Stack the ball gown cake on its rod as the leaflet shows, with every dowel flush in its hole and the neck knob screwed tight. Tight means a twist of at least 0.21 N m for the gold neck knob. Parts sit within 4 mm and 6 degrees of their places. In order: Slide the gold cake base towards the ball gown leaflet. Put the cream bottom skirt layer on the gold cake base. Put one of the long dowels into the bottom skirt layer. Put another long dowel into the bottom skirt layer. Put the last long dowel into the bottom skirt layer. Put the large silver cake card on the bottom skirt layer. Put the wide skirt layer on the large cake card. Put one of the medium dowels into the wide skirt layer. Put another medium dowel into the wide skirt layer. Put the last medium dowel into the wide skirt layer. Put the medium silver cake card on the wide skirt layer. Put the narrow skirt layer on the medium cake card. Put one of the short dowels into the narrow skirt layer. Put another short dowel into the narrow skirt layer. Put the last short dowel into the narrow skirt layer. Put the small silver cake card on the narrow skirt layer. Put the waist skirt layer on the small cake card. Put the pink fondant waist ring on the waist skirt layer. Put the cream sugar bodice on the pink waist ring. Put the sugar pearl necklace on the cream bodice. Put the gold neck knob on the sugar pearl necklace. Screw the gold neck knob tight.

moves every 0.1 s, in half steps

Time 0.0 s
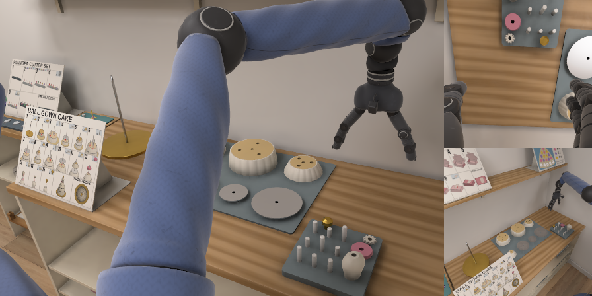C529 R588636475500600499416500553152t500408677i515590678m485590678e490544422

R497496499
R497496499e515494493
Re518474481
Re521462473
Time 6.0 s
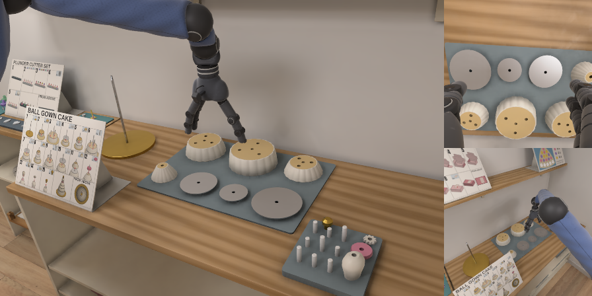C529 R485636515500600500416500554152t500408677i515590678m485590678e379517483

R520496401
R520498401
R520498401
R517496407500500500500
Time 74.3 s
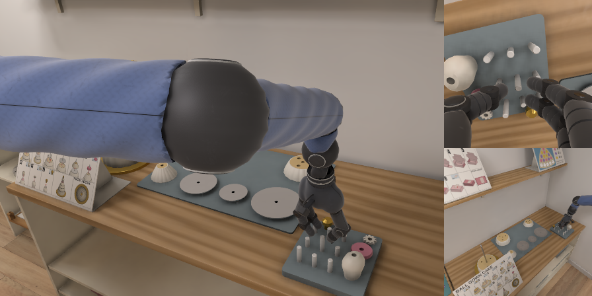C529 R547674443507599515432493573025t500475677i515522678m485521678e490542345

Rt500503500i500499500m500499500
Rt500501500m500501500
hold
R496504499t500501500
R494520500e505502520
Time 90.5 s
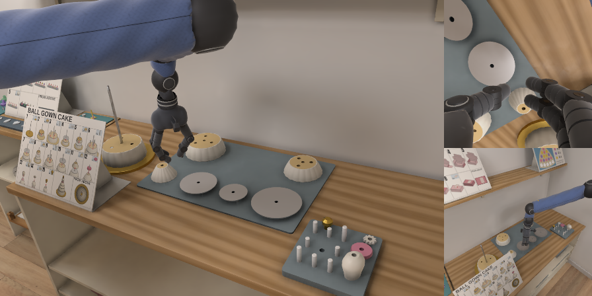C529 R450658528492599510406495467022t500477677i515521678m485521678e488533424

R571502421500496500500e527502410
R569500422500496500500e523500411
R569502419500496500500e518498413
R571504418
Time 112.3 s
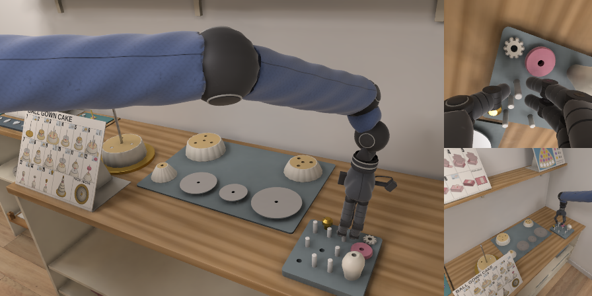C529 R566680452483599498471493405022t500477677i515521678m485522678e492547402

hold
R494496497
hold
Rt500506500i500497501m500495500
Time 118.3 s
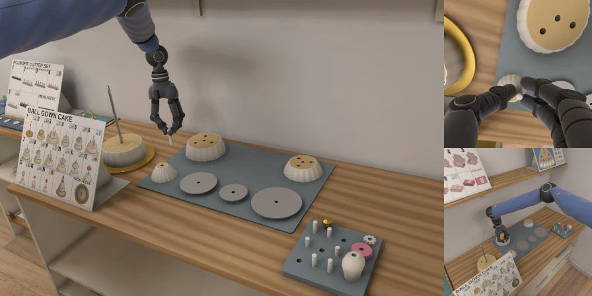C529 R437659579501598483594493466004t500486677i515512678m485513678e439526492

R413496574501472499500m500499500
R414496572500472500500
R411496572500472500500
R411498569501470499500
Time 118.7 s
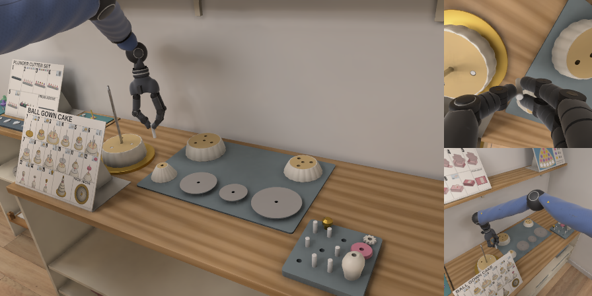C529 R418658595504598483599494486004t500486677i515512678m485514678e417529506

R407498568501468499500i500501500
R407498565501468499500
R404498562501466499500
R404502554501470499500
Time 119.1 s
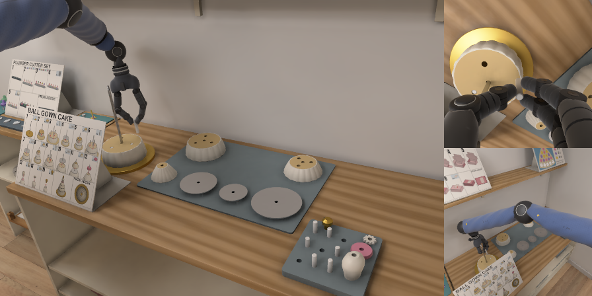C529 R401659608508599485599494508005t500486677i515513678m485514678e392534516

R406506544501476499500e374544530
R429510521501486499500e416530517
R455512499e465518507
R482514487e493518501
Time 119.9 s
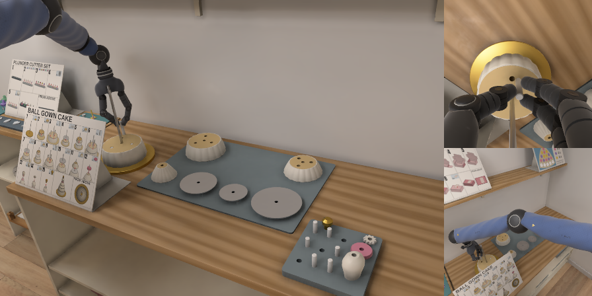C529 R385662613510599486598493519005t500486677i515513678m485514678e377537519

hold
R500496494
R502496490
hold
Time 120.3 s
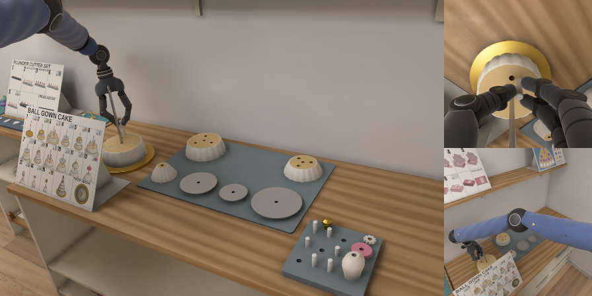C529 R385662613510599486598493519005t500486677i515513678m485514678e378536519

hold
hold
hold
R493502493501500501500
R486506488504500504500
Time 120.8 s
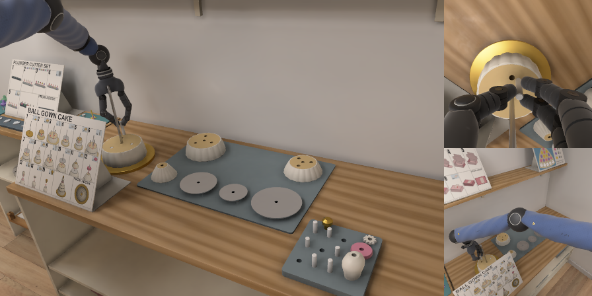C529 R385662613509599486598493519005t500486677i515513678m485514678e379536519

R486506488507500504500
R490502490507500504500
R492500491
hold
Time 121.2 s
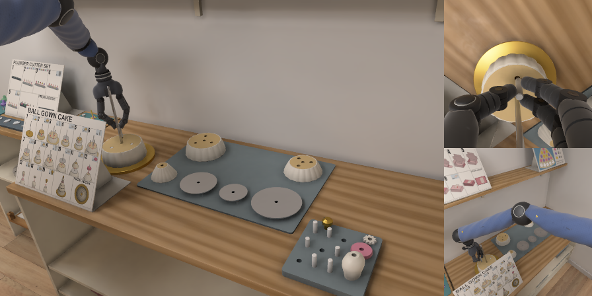C529 R383663611507599490598495519005t500486677i515513678m485514678e387532517

hold
hold
hold
hold
R499498499
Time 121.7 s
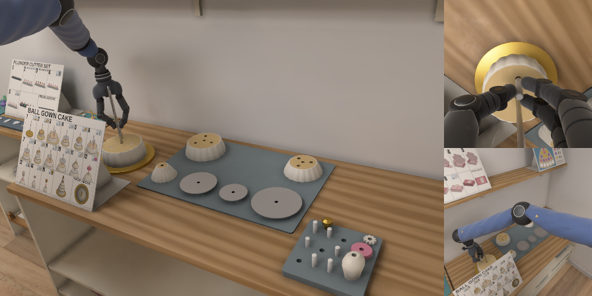C529 R383663611507599490598495519005t500486677i515513678m485514678e387532517

hold
hold
hold
R499498499
R499500499
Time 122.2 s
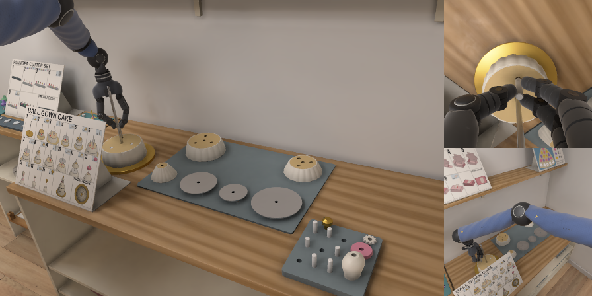C529 R383663612507599490598495519005t500486677i515513678m485514678e387533517

R497504497
R497506497
R497508497
R499508496
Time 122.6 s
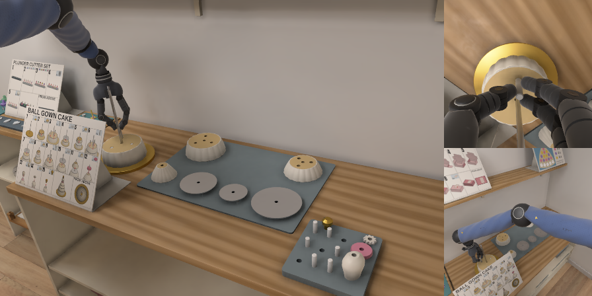C529 R383665612507599490598495519005t500487677i515513678m485514678e386534517

hold
R499500496
hold
hold
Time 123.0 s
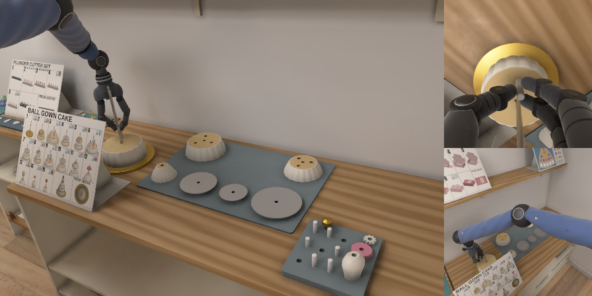C529 R383666612507599490598495519004t500487677i515513678m485513678e386535517

R501488496
R504478499
R507474499
R504478499
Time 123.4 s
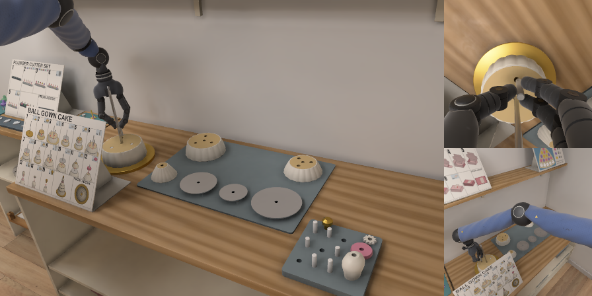C529 R384663612507599490598495519004t500487677i515513678m485513678e387532517

R503484497
hold
hold
hold
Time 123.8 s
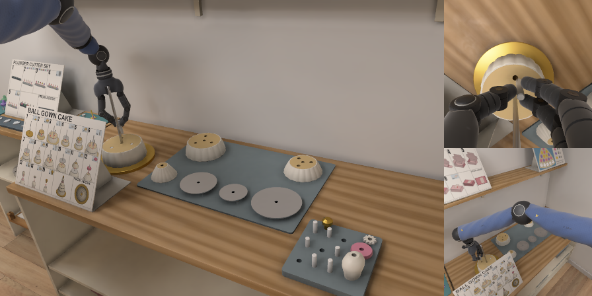C529 R384661612507599490598495519004t500487677i515513678m485513678e387531517

R490506496501500499500
R485514496503500497500
R487510496
hold
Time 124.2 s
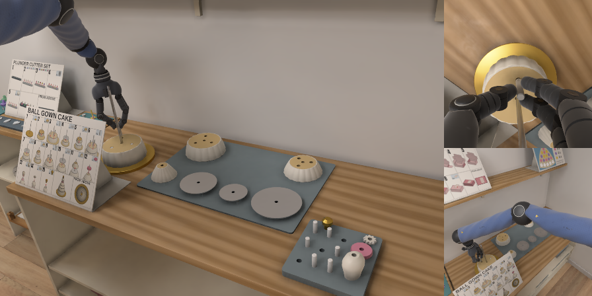C529 R382663612508599491598494519004t500487677i515513678m485513678e387532517

hold
hold
R499500496
R500502494
R500504497
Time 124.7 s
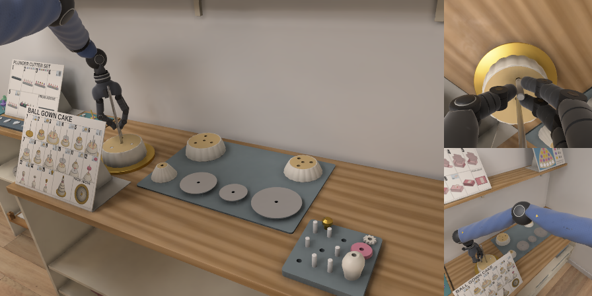C529 R382664611508599491598494519004t500487677i515513678m485513678e387532517

R500504497
R497506497
R497508497
hold
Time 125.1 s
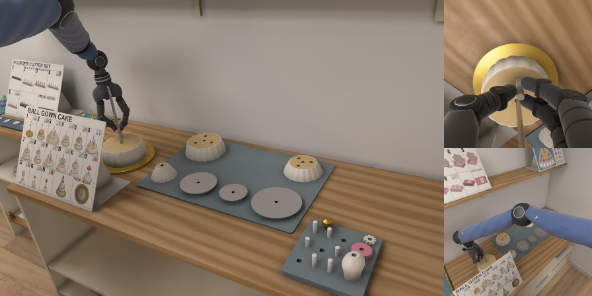C529 R382666611508599491598494519004t500487677i515513678m485513678e387534517

hold
hold
R499514496
R499528496
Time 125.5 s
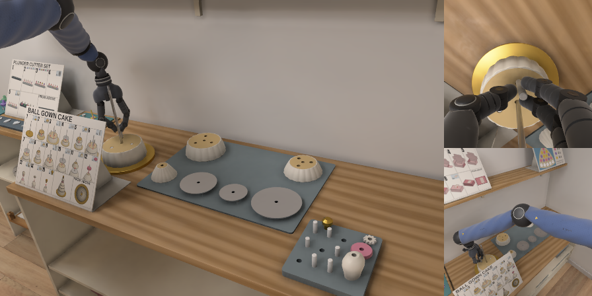C529 R382668611508599491598494519003t500487677i515513678m485513678e386535517

R497534497t500499500i500499501
R499526499
R497514497i500499500
hold
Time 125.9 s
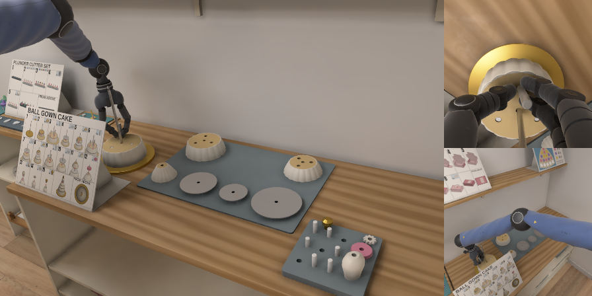C529 R382673611508599491598494519004t500486677i515513678m485512678e384540517

hold
hold
hold
Rt500492500i500508500m500508500
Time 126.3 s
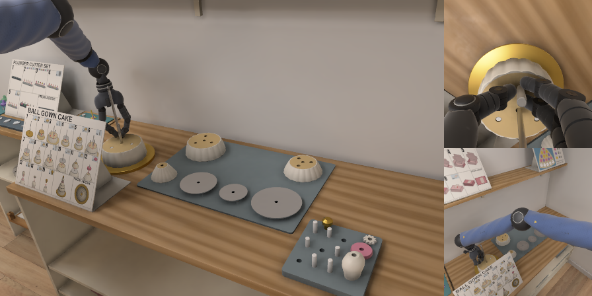C529 R382673611508599491598494519004t500486677i515513678m485513678e385540517

Rt500491500i500509500m500509500
hold
hold
hold
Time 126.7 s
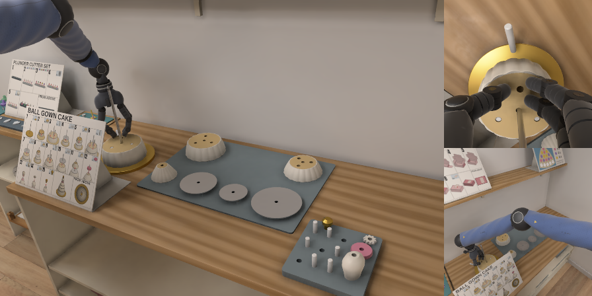C529 R382673611508599491598494519021t500478677i515521678m485521678e385540517

hold
hold
hold
hold
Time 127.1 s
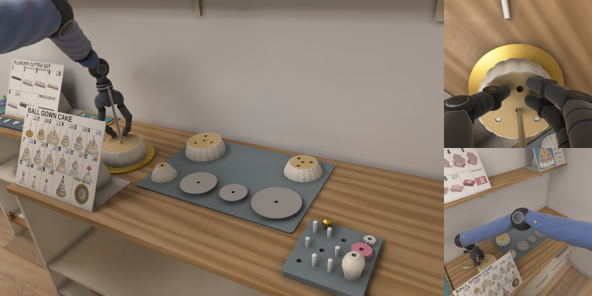C529 R382673611508599491598494519022t500477677i515521678m485521678e385540517

hold
R499490496
R499478496
R500466497
R497462497
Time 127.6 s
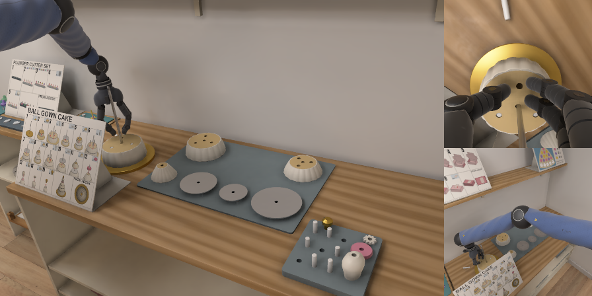C529 R382670611508599492598494519022t500477677i515521678m485521678e386536517

R497468497
hold
hold
R499498499
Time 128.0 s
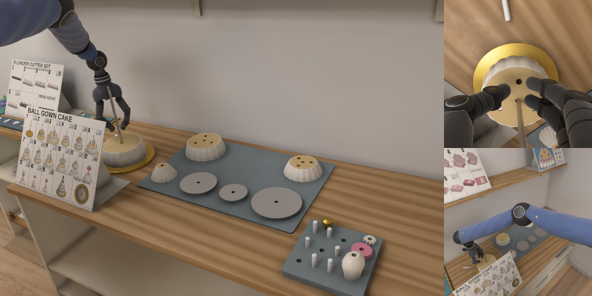C529 R382666611508599492598494519022t500477677i515521678m485521678e387533517

hold
B502503500
B509513500
B519525500
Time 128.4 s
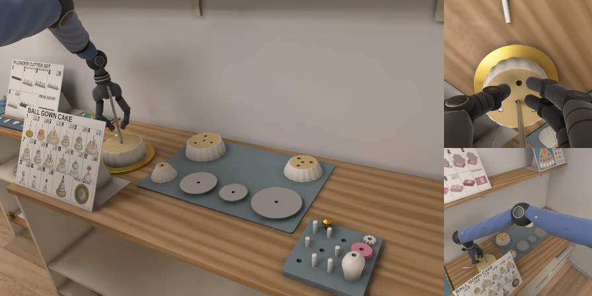C529 R382665613508599492598494519022t500477677i515521678m485521678e385534520

B527535500
B531541500
B533543500
B531540500
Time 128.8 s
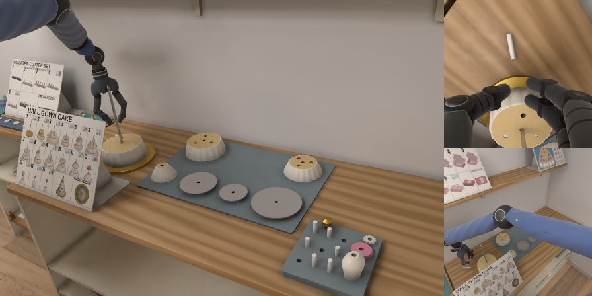C529 R373667634508599491598494519022t500477677i515521678m485521678e377535539

B525533500
B516522500
hold
hold
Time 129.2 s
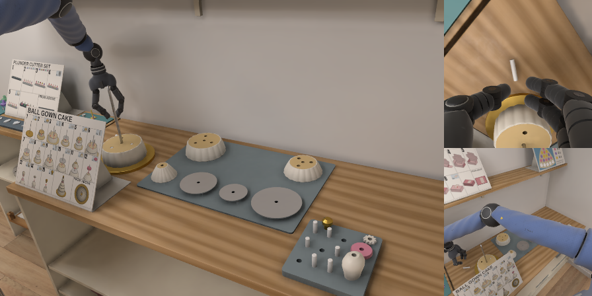C529 R369666646508599491598494519022t500477677i515521678m485521678e375532550

hold
hold
R497504503
hold
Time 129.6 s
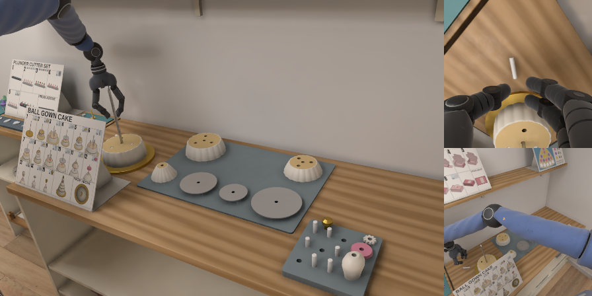C529 R370665645508599492598494519022t500477677i515521678m485521678e374534551

hold
hold
hold
hold
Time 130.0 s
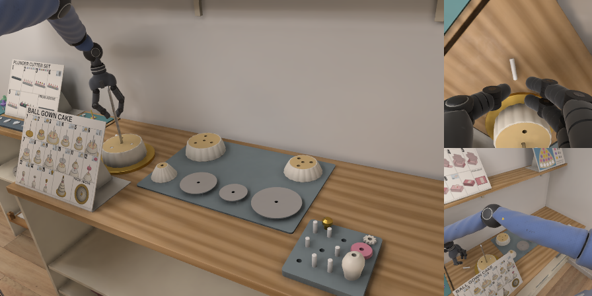C529 R369666645508599491598494519022t500477677i515521678m485521678e374533550

Rt500499500i500501500m500501500
Rt500488504i500512504m500512504
Rt500470507i500531506m500535506
Rt500446503i500553503m500549503
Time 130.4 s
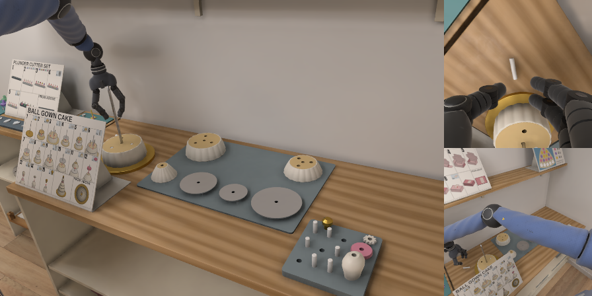C529 R370666645508599491598494519049t500464681i515535682m485536683e374533550

R497496497t500444496i500551497m500548497
Rt500464493i500536494m500537493
Rt500483494i500519495m500521495
hold
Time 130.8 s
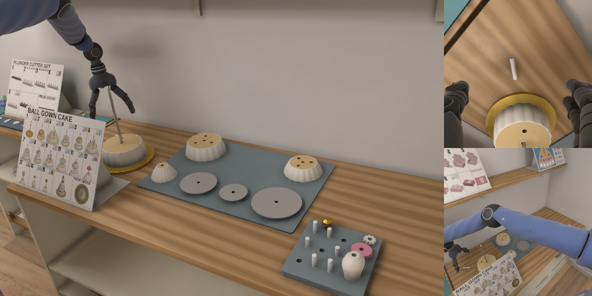C529 R369666645508599491598494519151t500411678i515585680m485585680e374533550

hold
R499518496501496501500t500505500i500496500m500495500
R497538494504492504500t500513500i500489500m500488500
R496548493504492504500t500512500i500489500m500489500
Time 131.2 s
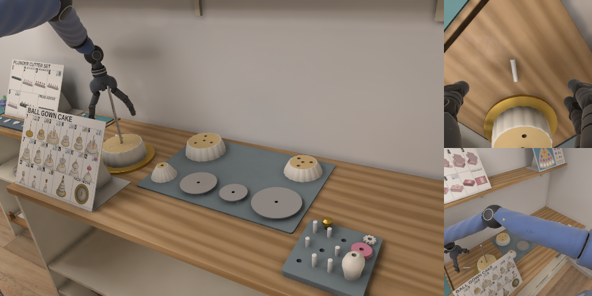C529 R369668645507599492598495521152t500412677i515586679m485587679e375536550

R497546494504492504500t500510499i500490499m500490499
R497544494507492504500t500507499i500490499m500490499
R497544494507492504500t500506500i500490500m500489500
R497546494506490506500t500506500i500489500m500488500
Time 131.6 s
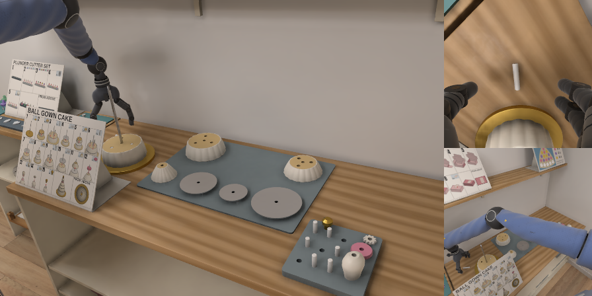C529 R369680644504600496596497528121t500426676i515570678m485570678e379541549

R496544496506490506500t500507500i500488500m500488500e513546496
R499540496504492504500t500507500i500489500m500488500e509542494
R497536494504494504500t500508500i500489500m500488500
R496516499t500508500i500488500m500488500
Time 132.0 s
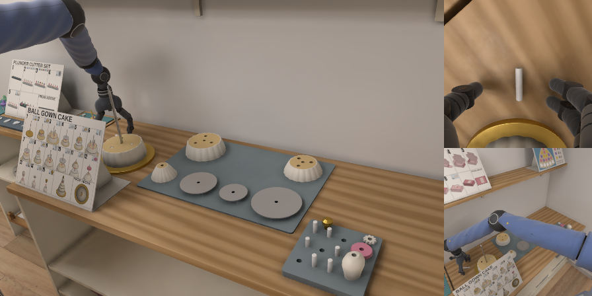C529 R369689643501600499594500533101t500434677i515558678m485557678e382547548

Rt500509500i500488496m500488494
R497498497t500509500i500488491m500488489
Rt500509500i500487483m500487483
R499498499t500509499i500489486m500489488
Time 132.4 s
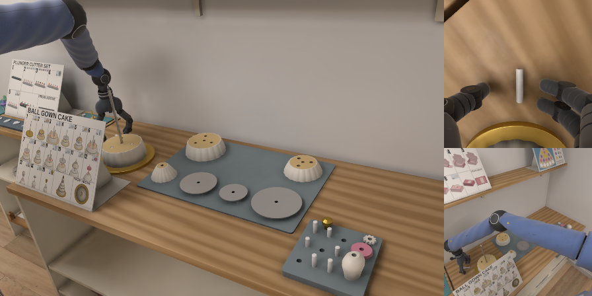C529 R368691643500600500594500534073t500445677i515541671m485540670e383548547

Rt500512492i500490492m500490494
Rt500512487i500490498m500490499
Rt500512484i500494499m500494499
Rt500511490i500495500m500495500
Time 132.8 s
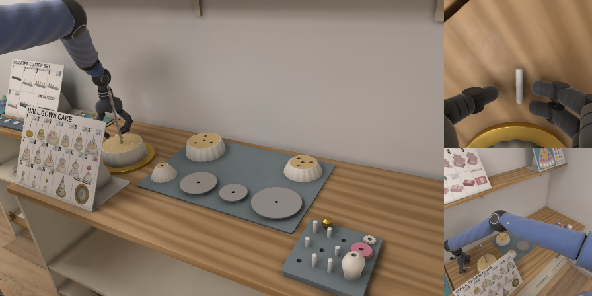C529 R368691643500600500594500534041t500462664i515527660m485525660e383548547

Rt500508495i500497500m500498500
Rt500506499i500497500
Rt500505500
Rt500505500
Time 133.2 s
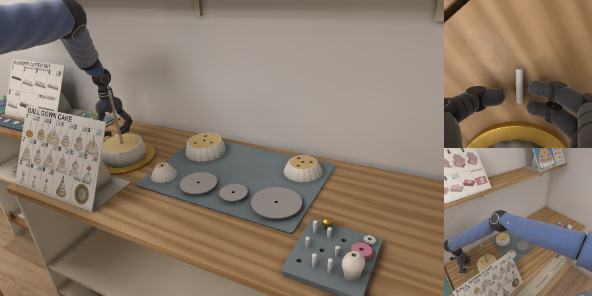C529 R369691643500600500594500534029t500472659i515523660m485524660e383548547

R499500499t500505499i500499499m500498499
R499508501500496500500t500503500i500499500m500499500
R499516504t500503499i500496499m500496499
R499518504501496499500t500499500i500500501m500499500
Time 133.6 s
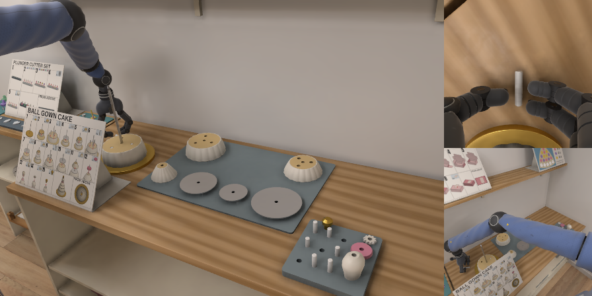C529 R369693644499600500593501536023t500476658i515522660m485522660e381550548

R500518500t500500501i500501500m500501500
R500514497
R499510499500500500500i500501500m500501500
R499504499
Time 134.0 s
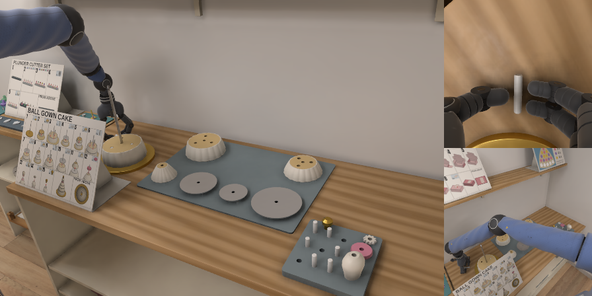C529 R369697645500600500593500537024t500476659i515522660m485523660e379553548

hold
hold
Rt500502499i500499500m500498500
Rt500505499i500495500m500495500
Rt500505500
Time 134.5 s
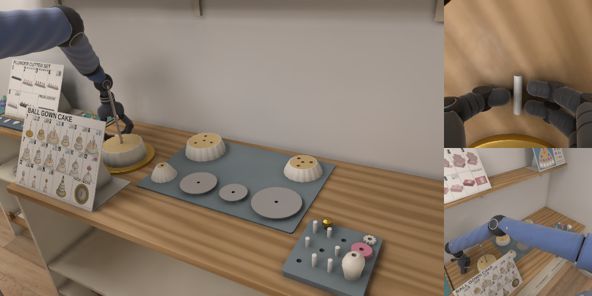C529 R369697645500600500593500537018t500479658i515520660m485520660e379553548

Rt500504500i500495500m500495500
Rt500503500i500495500m500495500
Rt500503500i500495500m500495500
Rt500503500i500495500m500495500
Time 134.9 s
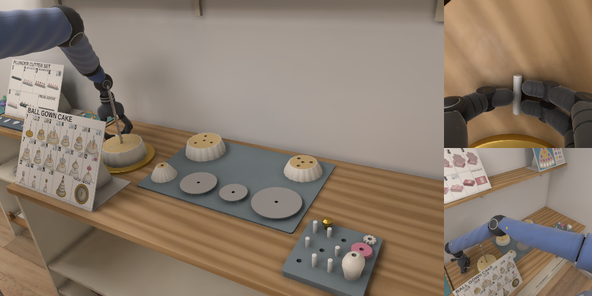C529 R369697645500600500593500537009t500483659i515515660m485514660e379553548

Rt500504500i500495500m500495500
Rt500499500i500495500m500499500
Rt500500499i500499499m500499499
Rt500503497i500499498m500498498
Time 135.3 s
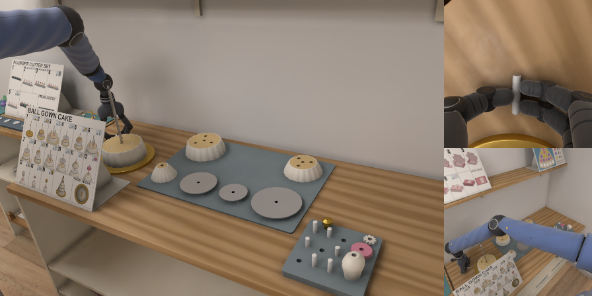C529 R369697645500600500593500537006t500483659i515511660m485512660e379553548

Ri500500499
Ri500499499m500498499
Rt500503500
hold
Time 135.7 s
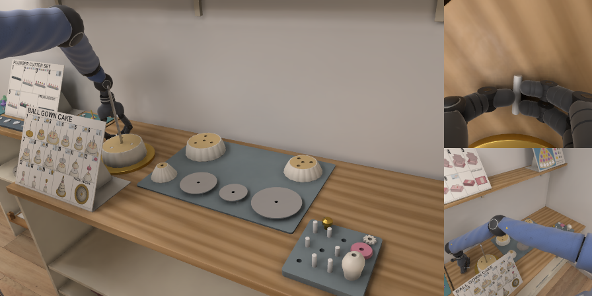C529 R369697645500600500593500537004t500485658i515512659m485512659e379553548

Ri500498499
Rt500502499
hold
hold
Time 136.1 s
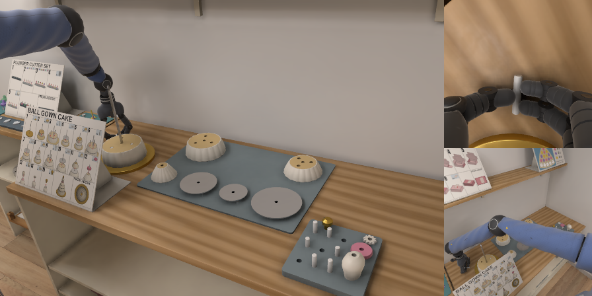C529 R369697645500600500593500537004t500485658i515512660m485512660e379553548

R497496497
R497492497
R500486497
R500480497
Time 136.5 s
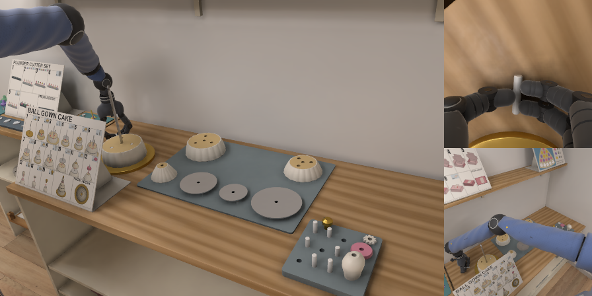C529 R369696645500600500593500537004t500485658i515512660m485512660e380552548

R499478499
R497478497
R497478497
R497476497
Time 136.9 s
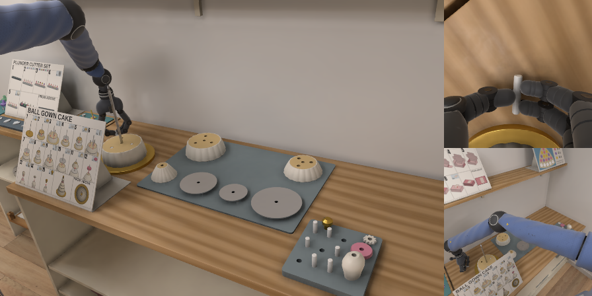C529 R369691644500600500593500537004t500485658i515512660m485512660e381548548

R497482497
R499490499
hold
hold
hold
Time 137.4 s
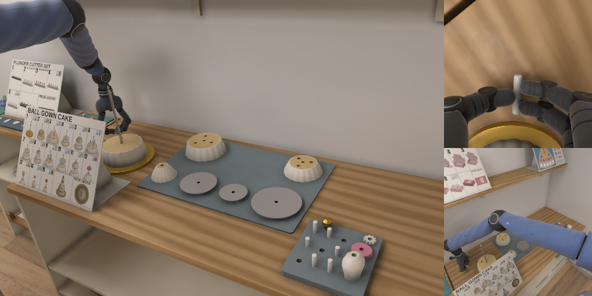C529 R369690645500600500593500537004t500485658i515512660m485512660e382547548

R500488497
R501478496
R506468494
R509464489
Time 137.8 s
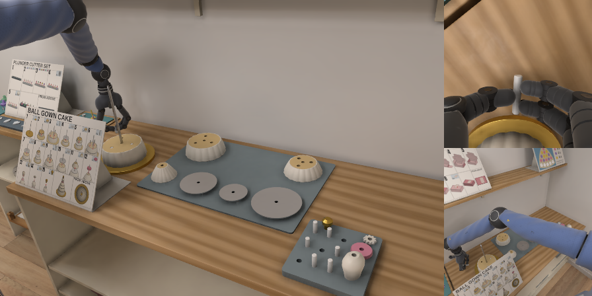C529 R370685644500600500593500537004t500485658i515512660m485512660e384543547

R524458482500504500500
R539458471499508501500
R557462461499512501500
R570466454500514500500
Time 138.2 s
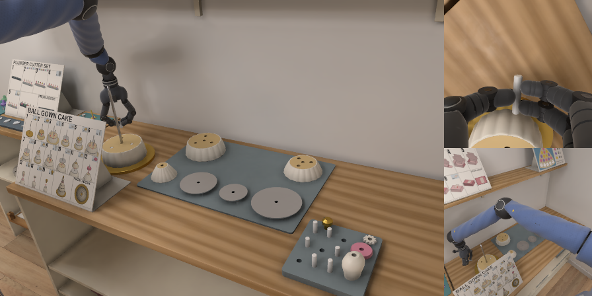C529 R380677638500600500595500530004t500485658i515512660m485512660e395534543

R580472448500514500500
R586476442499514501500
R589482439499514501500
R592484439499514501500e574494453
